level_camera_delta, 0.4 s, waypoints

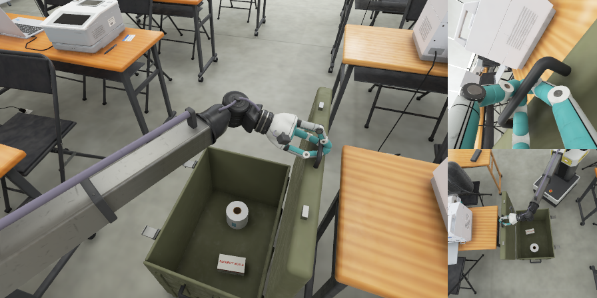R 235 465 420, 91 26 -32, -25 97 9, 0, tips 0 -10 143, 5 0 145, -5 0 145. Camera 1352, -3 74 67, 100 4 0

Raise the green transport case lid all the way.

R511501497500500500538t500520486i466483467m535483465
